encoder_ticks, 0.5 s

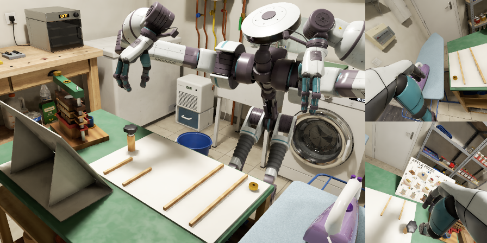R joints 145 58 -77 113 73 -105 73, 705 -299 285, 0 0 -100, 90 -43 0, 41, tips 21 27 153, 33 89 155, 9 89 155. L joints 151 65 -70 136 91 -112 86, 514 251 286, 0 0 -100, -94 -34 0, 119, tips 21 14 152, 30 -130 154, 6 -130 154. Torso joints 282. Camera 1583 394 684, -78 -44 -44, -50 87 3
3700,2712,1170,3333,2883,852,2874,41,21,27,153,33,89,155,9,89,155,3768,2787,1252,3599,3082,777,3028,119,21,14,152,30,-130,154,6,-130,154,282

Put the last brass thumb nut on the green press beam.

3694,2599,1164,3357,2902,874,2937,41,21,28,153,33,89,155,9,89,155,3768,2786,1253,3598,3083,777,3028,119,21,14,152,30,-130,154,6,-130,154,281
